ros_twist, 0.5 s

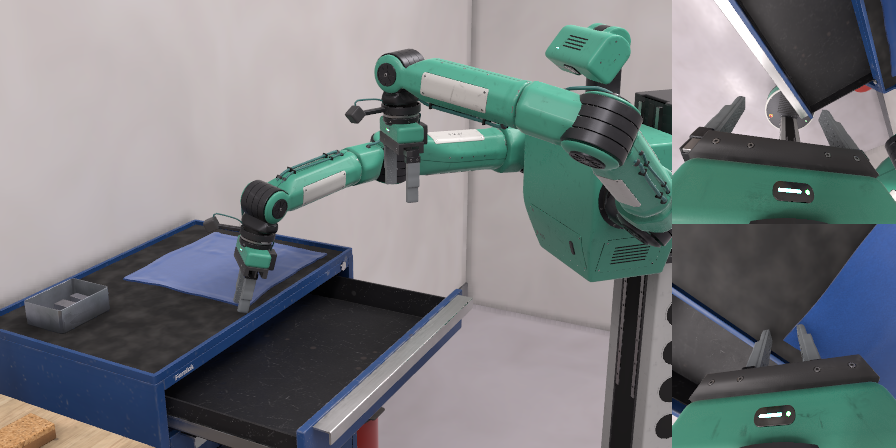R 835 31 976, 27 0 -96, 2 -100 1, 38. L 551 173 1225, 0 0 -100, 0 -100 0, 110. Camera 1049 1663 1702, -23 -92 -33, -97 25 -3

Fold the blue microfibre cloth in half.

right_twist: {linear: {x: -0.001, y: -0.018, z: 0.000}, angular: {x: 0.00, y: 0.00, z: 0.00}}
right_gripper: {position: 0.010}
left_twist: {linear: {x: 0.000, y: 0.000, z: 0.000}, angular: {x: 0.00, y: 0.00, z: 0.00}}
left_gripper: {position: 0.110}
